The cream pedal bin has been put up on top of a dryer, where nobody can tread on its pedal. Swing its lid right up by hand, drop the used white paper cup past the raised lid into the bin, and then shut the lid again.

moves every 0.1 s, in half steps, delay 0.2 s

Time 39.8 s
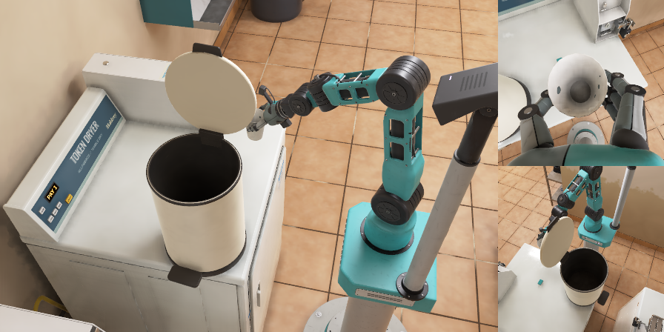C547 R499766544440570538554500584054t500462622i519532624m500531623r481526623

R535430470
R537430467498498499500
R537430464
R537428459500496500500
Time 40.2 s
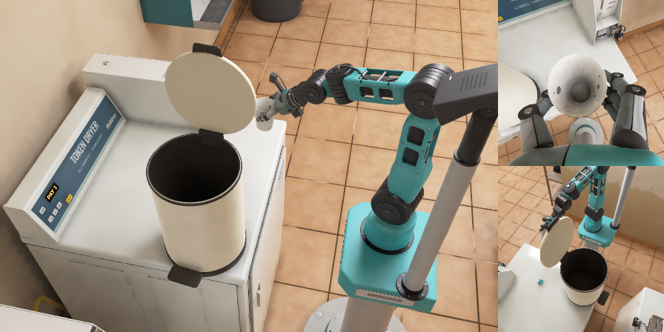C547 R507751539440570538554500584053t500463622i519531623m500530623r481526622

R539432456
R540434454500496500500
R537438452500494500500
R535440447500490500500
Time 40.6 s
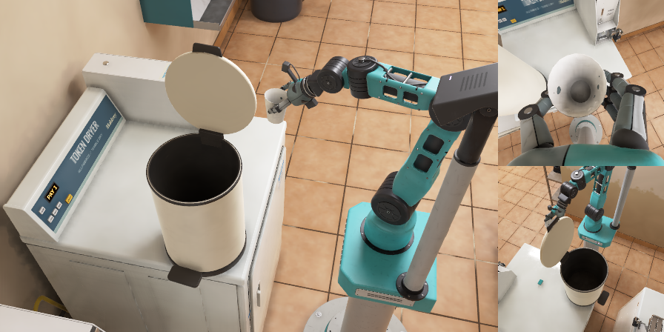C547 R515736530439571537552500586053t500463622i519531623m500530623r481525622

R530446443500490500500
R527450437498488499500
R520454433498484499500
R516460428500478500500
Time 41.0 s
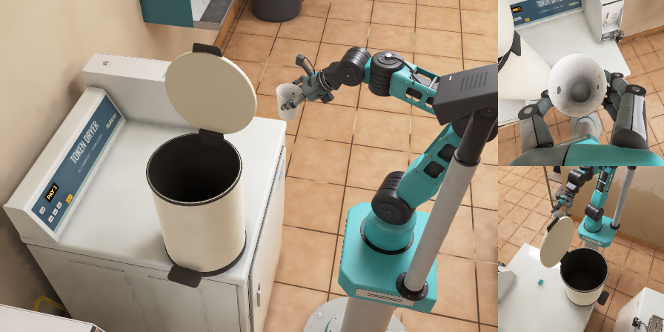C547 R523723519437570533547500588052t500463622i519531623m500530623r481525622

R509466425500476500500
R496472422500474500500
R486478421500472500500
R477482420500472500500
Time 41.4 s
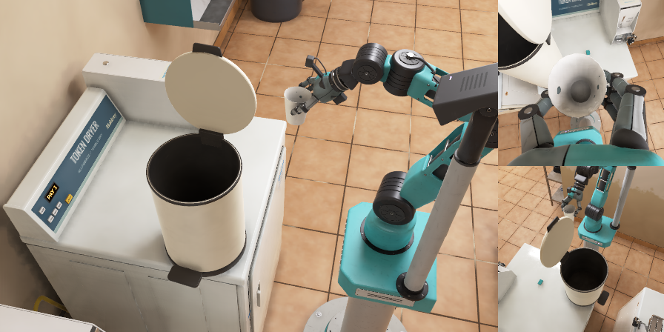C547 R526714504433571524534500594052t500463622i519531623m500530623r481525622

R469486422498472499500
R458490427500472500500
R449492431500476500500
R438492436500480500500
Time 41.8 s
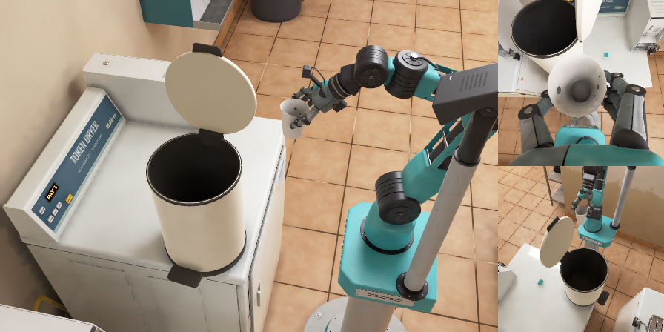C547 R522710487430571510514500599052t500463622i519531623m500530623r481525622

R431494443500482500500
R428496453499486502500
R427498462499490502500
R423498469500492500500
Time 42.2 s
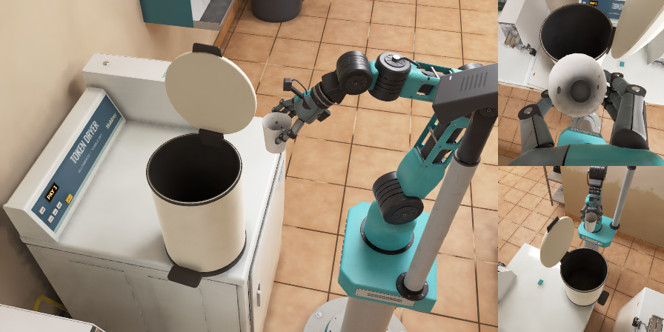C547 R509709473430571499498499600052t500463622i519531623m500530623r481525622

R420498477
R415498485
R411500492
R414504498499500502500
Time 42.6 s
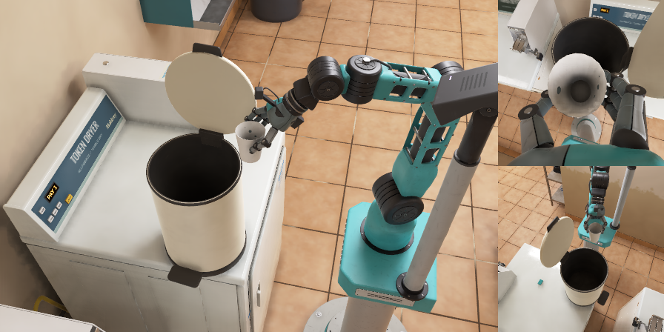C547 R493708466430571495492500600052t500463622i519531623m500530623r481525622

R415510501
R421520505499502502500
R428530507500504500500t500505499m500498500r500498501
R440540510500504500500
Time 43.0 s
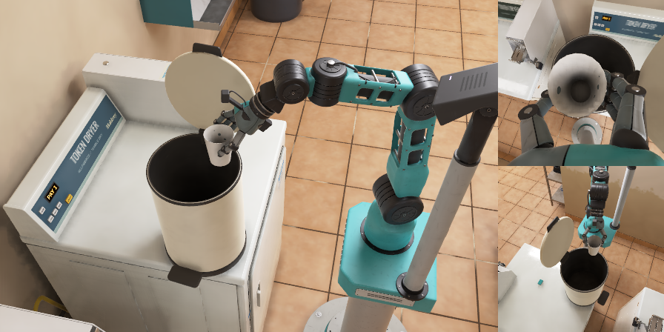C547 R475709465430571495492500600052t500463622i519531623m500530623r481525622

R451548510
R467554508499502502500
R476554504
R485550502
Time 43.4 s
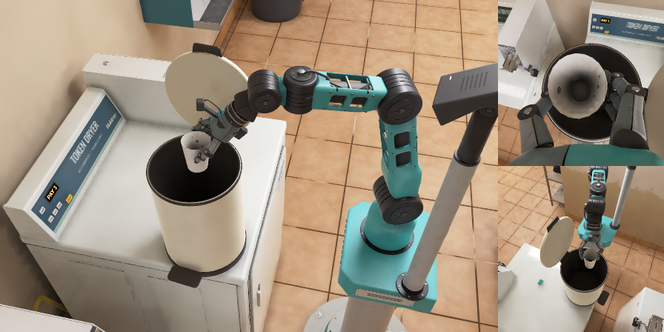C547 R462717467430571496495500600052t500463622i519531623m500530623r481525623

R489546503
R493538503
R496532502502502501500
R499526502
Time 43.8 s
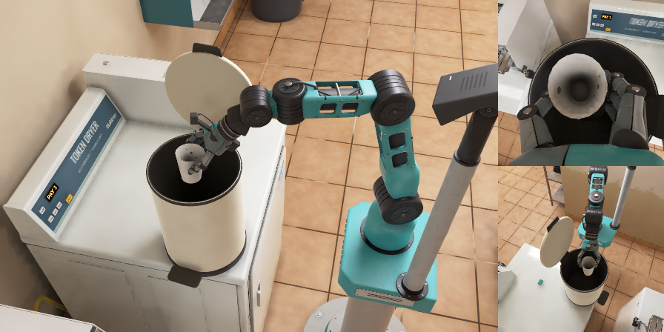C547 R458728467430571496495501600052t500463621i519531623m500530623r481525623

R500520500
R500514500
R498510499
hold
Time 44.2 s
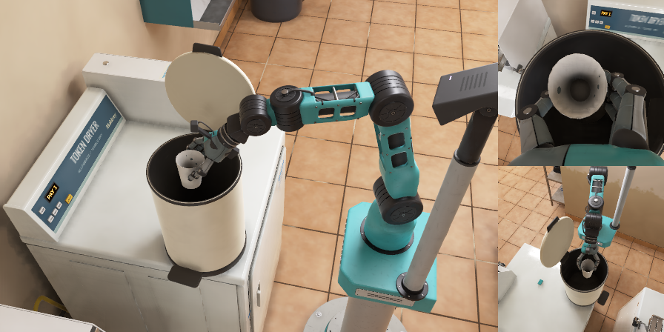C547 R457733468429571497496500600052t500463621i519531623m500530623r481525623

R500502500
hold
hold
hold
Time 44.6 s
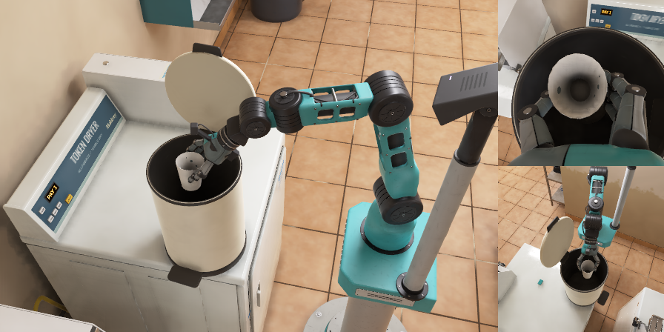C547 R457735468429571497496500600052t500463621i519531623m500530623r481525623

Rt500500502i500506501m500502502r500504501
Rt500489503i500526500m500514503r500525502
Rt500482503i500542494m500521502r500550493
Rt500475499i500543489m500528498r500549489
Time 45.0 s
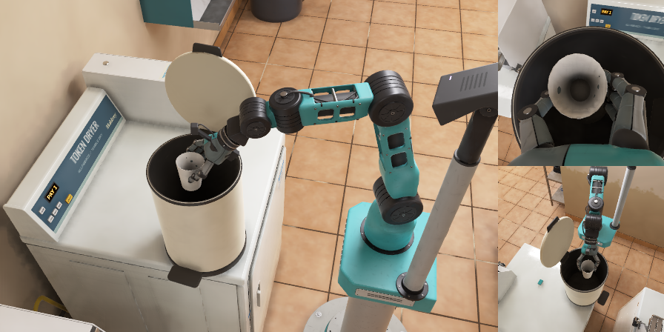C547 R457735468429571497496500600053t500463622i519532623m500531623r481526624

Rt500482498i500530488m500521497r500538484
Ri500517490r500519488
Rt500495499i500510492m500506499
Rt500496499r500505496
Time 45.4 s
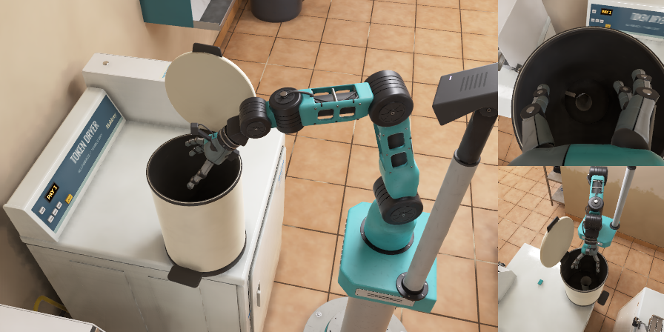C547 R457735468429571497496500600100t500442624i519576616m500557624r481576617

hold
Rr500502498
hold
hold
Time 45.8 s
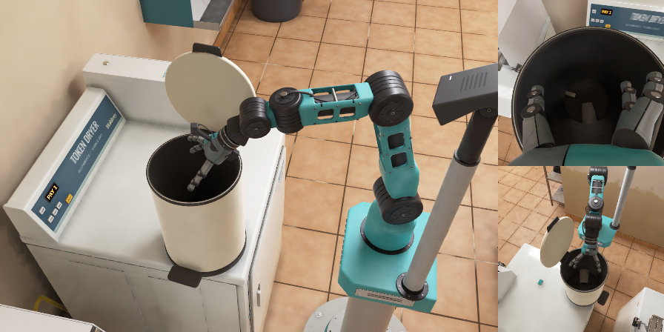C547 R457735468429571497496500600106t500437622i519585609m500563623r481585609

Rr500502498
hold
R500498500t500503500m500497500r500502498
R500494500t500504501m500494502r500501499
